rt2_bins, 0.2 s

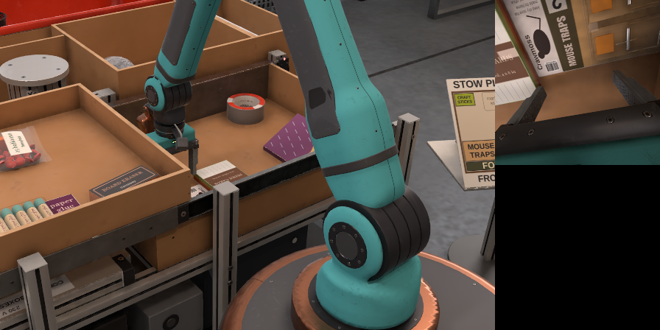R 654 37 40, 1 0 -100, 0 100 0, 110. Base. Camera -516 733 891, 67 -53 -52, -61 -80 3

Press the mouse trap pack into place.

0 127 128 118 128 128 128 0 128 128 128
